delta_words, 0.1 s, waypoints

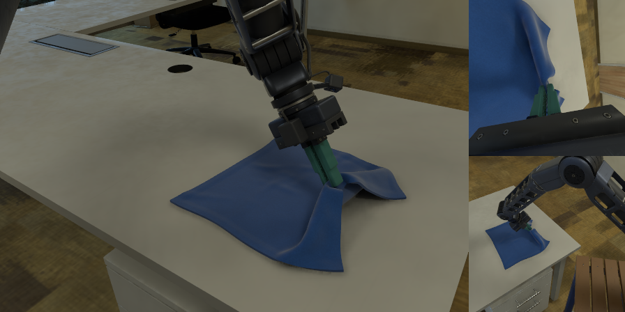R 137 374 521, 40 83 -39, 60 -56 -57, 4. Camera 441, -2 53 85, 100 4 0

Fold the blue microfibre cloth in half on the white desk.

R left 26 up 6 away 24 tipnear 10 tipright 10 close 4
